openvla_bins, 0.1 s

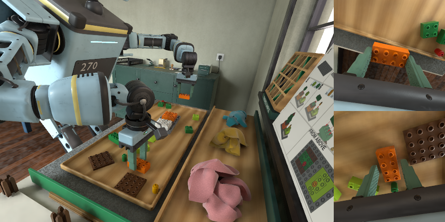R -87 152 504, -7 92 40, -45 33 -83, 43. L 107 -98 984, -7 92 39, -95 -18 26, 63. Base. Camera 373, 7 -92 -39

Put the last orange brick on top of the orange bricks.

128 129 128 128 128 128 99 128 128 128 128 128 128 122 128 128 128
